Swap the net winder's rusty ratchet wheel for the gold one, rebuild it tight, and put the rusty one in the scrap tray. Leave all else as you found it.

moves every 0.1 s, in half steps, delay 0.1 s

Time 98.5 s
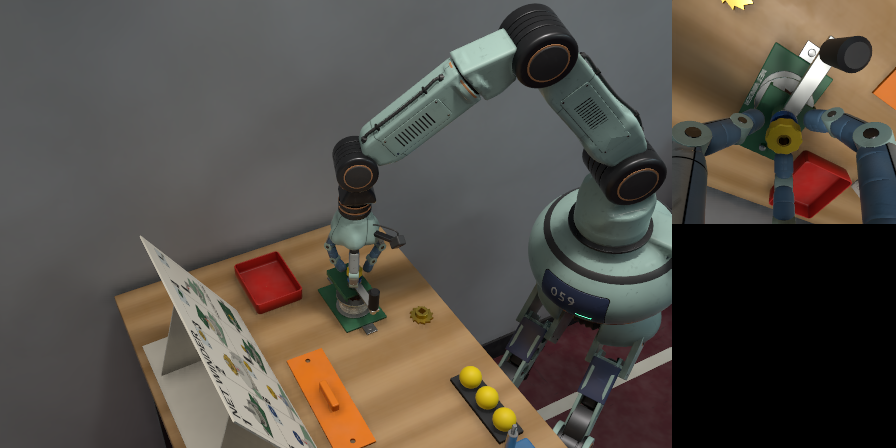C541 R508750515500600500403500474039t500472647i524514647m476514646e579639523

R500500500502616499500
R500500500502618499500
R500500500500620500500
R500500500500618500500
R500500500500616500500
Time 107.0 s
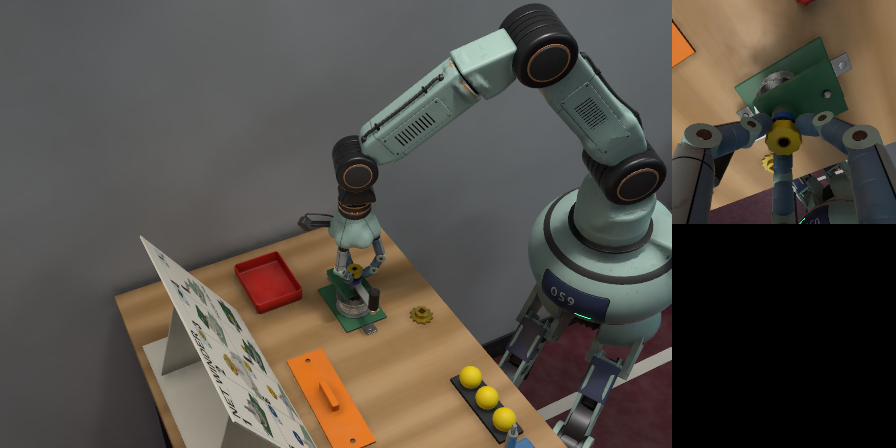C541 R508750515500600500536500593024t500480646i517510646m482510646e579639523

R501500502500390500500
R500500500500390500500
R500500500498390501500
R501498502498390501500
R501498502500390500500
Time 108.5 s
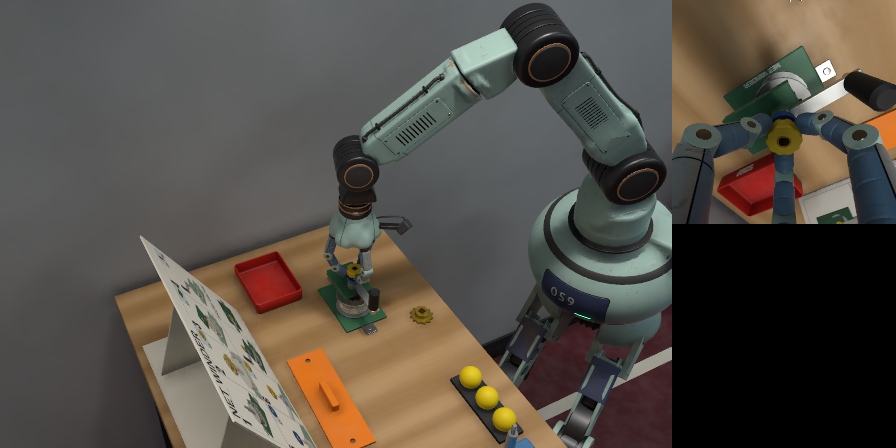C541 R508750515500600500460500408024t500480646i518510647m483510646e579638524

R500500500500388500500
R498500501498390501500
R500498500498390501500
R500498500500388500500
R500500500500390500500
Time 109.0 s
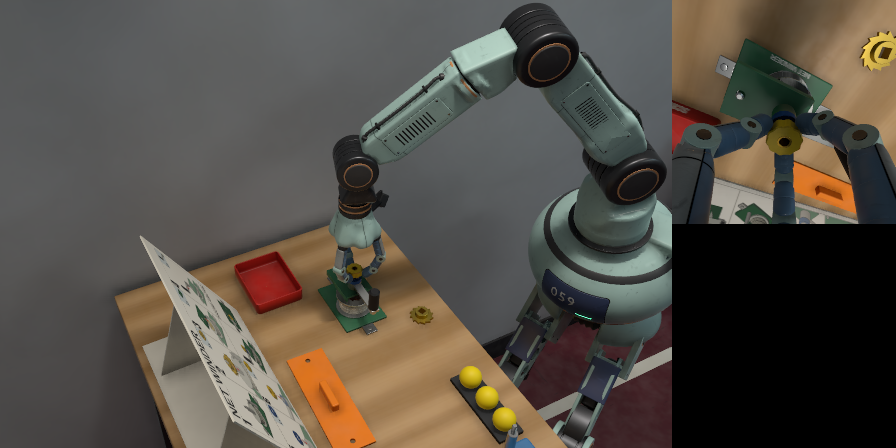C541 R508750515500600500558500419024t500480646i517510647m483510646e579638524

R500500500498390501500
R500500500498396501500
R500500500500434500500
R500500500500476500500
hold
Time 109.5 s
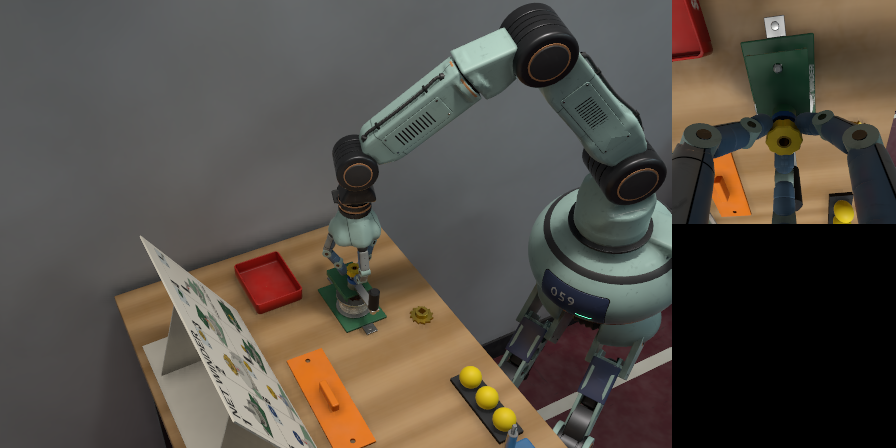C541 R508750515500600500599500486024t500480646i517509647m483510646e579638524

hold
R500500500500502500500t500508497i489494495m509494496
R500500500500504500500t500503499i496498498m503498499
R500500500500510500500t500499500i501500500m499501500
R500500500500520500500i501500500
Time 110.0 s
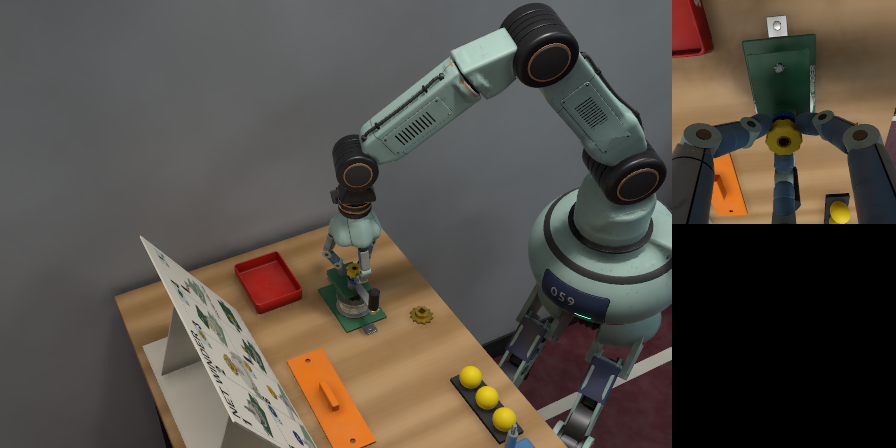C541 R508750515500600500598500482026t500479647i518510647m481511646e579638524

R500500500500556500500t500498500i502501500m498501500
R500500500502596499500t500496500i503502500m497502500
R500500500502614499500t500494500i505503500m495503500
R500500500500616500500m497502500
R500500500500618500500t500498500m498501500
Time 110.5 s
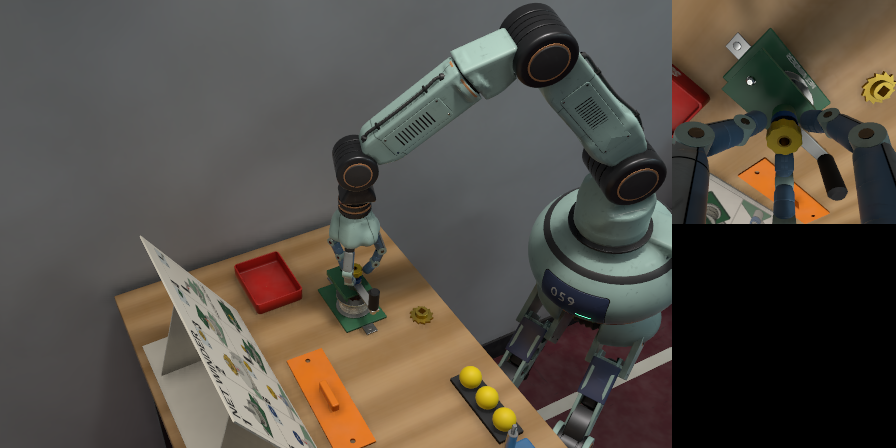C541 R508750515500600500553500415038t500473647i523513647m477514646e579638524

R500500500502616499500
R500500500502616499500
R500500500500616500500
R500500500500618500500
R500500500500618500500
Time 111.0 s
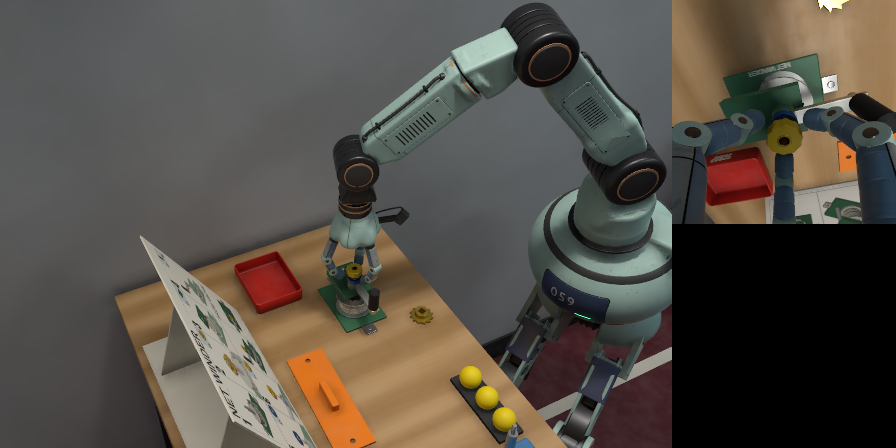C541 R508750515500600500449500414039t500473647i524513647m477514646e579638524

R500500500502618499500
R500500500502616499500
R500500500500618500500
R500500500500616500500
R500500500500616500500
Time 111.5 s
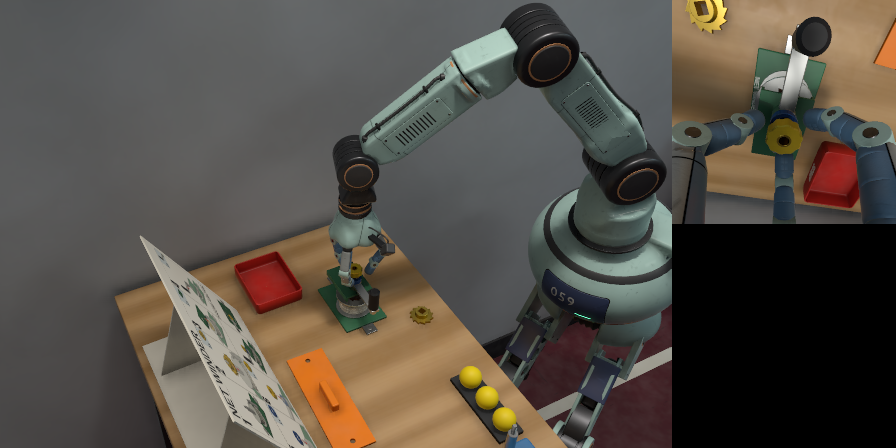C541 R508750515500600500400500507039t500473647i524513647m477514646e579638523

R500500500500616500500
R500500500500618500500
R500500500500618500500
R500500500500616500500
R500500500502618499500
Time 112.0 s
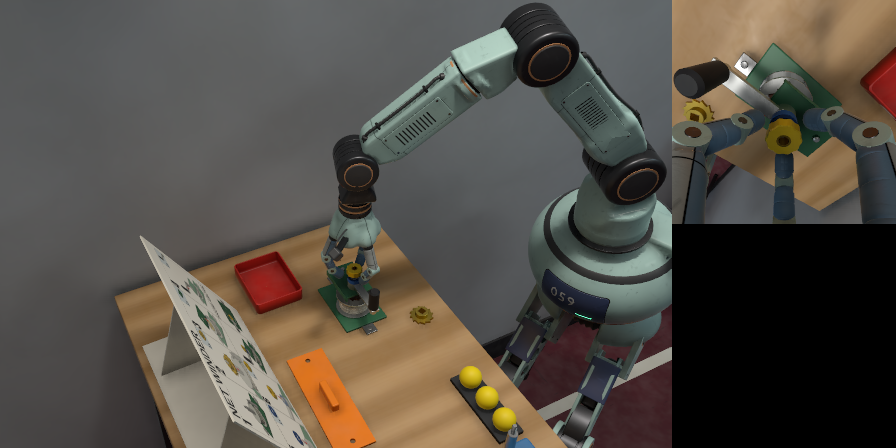C541 R508750515500600500460500592039t500473647i524513647m477514646e579638524

R500500500502618499500
R500500500500618500500
R500500500500618500500
R500500500500616500500t500505500i495497500m504498500
R500500500502616499500
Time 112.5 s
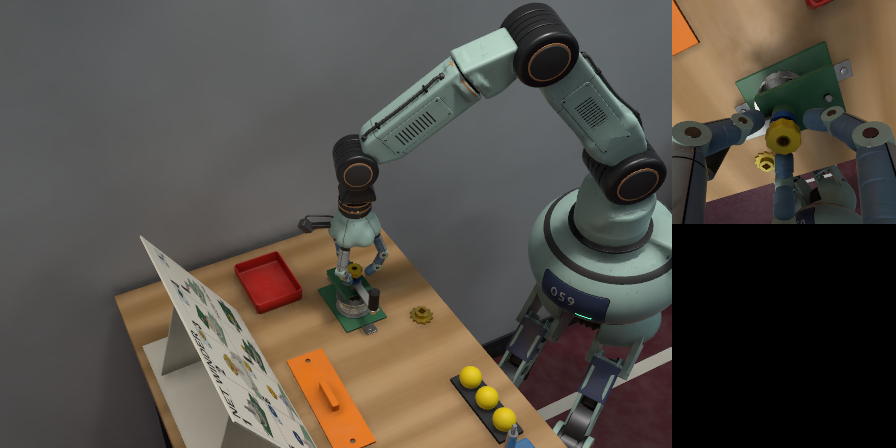C541 R508750515500600500564500577037t500474647i523513647m477514646e579638524

R500500500502608499500t500505500i494497499m504498500
R500500500500566500500t500505500i494497499m504497500
R500500500500518500500t500505500i495498500m504497500
R500500500500460500500t500501500i499500500m501499500
R500500500500414500500t500504498i494496497m506497497
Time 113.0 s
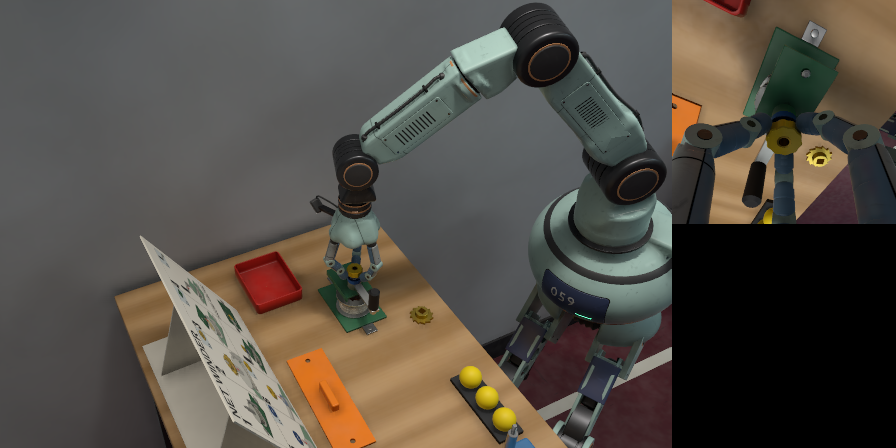C541 R508750515500600500588500547027t500479647i518511647m480511647e579638524

R500502500500394500500t500509496i490493494m512495494
R500500500498390501500t500511495i487490493m515494493
R500500500498388501500t500511495i489488493m516497493
R500500500500388500500
R501498502500388500500i493485494m517501494
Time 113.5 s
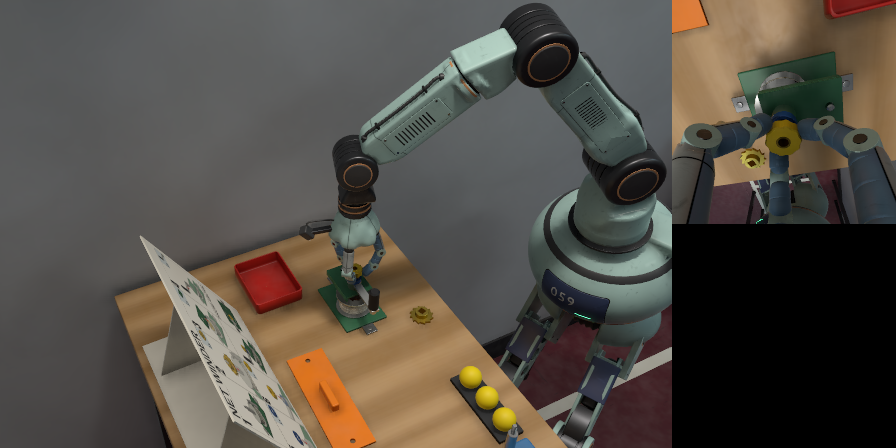C541 R508750515500600500507500600024t500480646i513516646m480504645e579638523

R498498501498388501500i495481493m516504495
R498498501498388501500i497478493m515505495
R497498499498388501500
R499500498500388500500i496481494m511500496
R502500499500388500500m509496496
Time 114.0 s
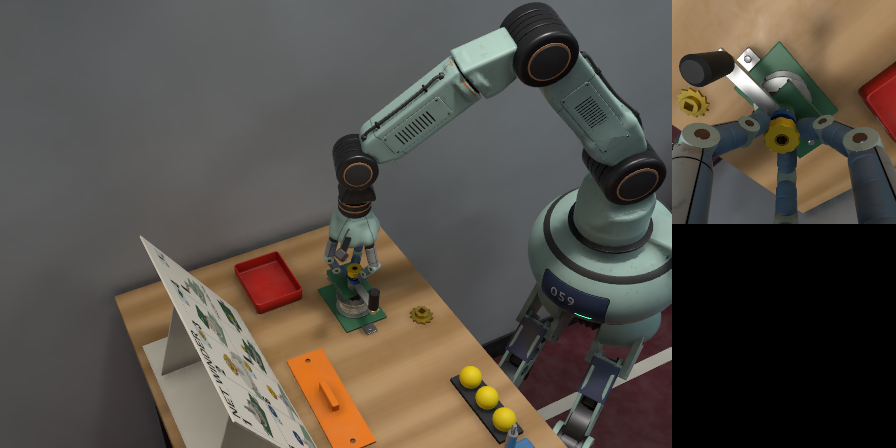C541 R508750515500600500418500557024t500478647i514512646m486513645e579638524

R502500499500388500500
R503500501500388500500i493487494m508492496
R501500502500390500500t500513494
R501500502500390500500
R501500502498388501500i489490494m514499495
